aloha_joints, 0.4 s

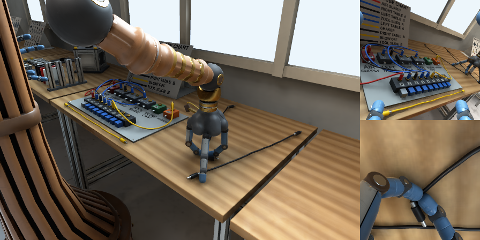R joints -67 -47 55 93 41 -67 58, 359 -538 4, 1 1 -100, 59 -81 0, 0, tips 0 -8 165, 136 0 166, 0 9 166, -137 0 165. L joints 13 -56 33 98 126 -90 34, 122 296 245, 84 -55 2, -19 -26 95, 195, tips 0 110 179, 110 0 179, 0 -109 179, -109 0 179. Torso joints 622. Camera -220 -1006 505, 63 64 -44, 72 -70 0
[0.227, -0.972, 0.576, 1.707, 2.197, -1.567, 0.585, 1.00, 0.000, 0.110, 0.179, 0.110, 0.000, 0.179, 0.000, -0.109, 0.179, -0.109, 0.000, 0.179, -1.170, -0.823, 0.954, 1.616, 0.712, -1.162, 1.019, 0.00, 0.000, -0.008, 0.165, 0.136, 0.000, 0.166, 0.000, 0.009, 0.166, -0.137, 0.000, 0.165, 0.622]

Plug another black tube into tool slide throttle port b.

[0.227, -0.973, 0.576, 1.708, 2.197, -1.567, 0.585, 1.00, 0.000, 0.110, 0.179, 0.110, 0.000, 0.179, 0.000, -0.110, 0.179, -0.110, 0.000, 0.179, -1.170, -0.825, 0.954, 1.626, 0.706, -1.174, 1.027, 0.00, 0.000, -0.002, 0.160, 0.130, 0.000, 0.170, 0.000, -0.001, 0.160, -0.128, 0.000, 0.171, 0.622]
